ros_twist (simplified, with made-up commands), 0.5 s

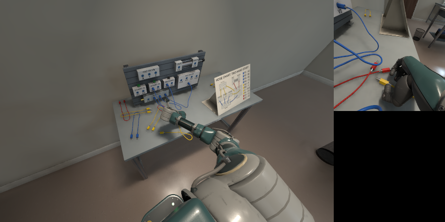R 523 -409 783, 41 -15 -90, -36 -93 -1, 13, tips 17 27 107, 17 67 108, 6 43 74, -10 40 66, -22 39 59. Base. Head -33 48. Camera 119 -48 1450, 56 -36 -74, -55 -84 0

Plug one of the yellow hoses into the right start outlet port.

twist: {linear: {x: 0.017, y: 0.011, z: -0.039}, angular: {x: 0.00, y: -0.01, z: -0.12}}
gripper: {position: 0.013}
thumb: {thumb_x: 0.000, thumb_y: 0.000, thumb_z: 0.000}
index: {index_x: 0.000, index_y: 0.000, index_z: 0.000}
middle: {middle_x: 0.000, middle_y: 0.000, middle_z: 0.000}
ring: {ring_x: 0.000, ring_y: 0.000, ring_z: 0.000}
little: {little_x: 0.000, little_y: 0.000, little_z: 0.000}
cmd_vel: {linear: {x: 0.000, y: 0.000}, angular: {z: 0.000}}
head: {pan: 0.00, tilt: 0.00}
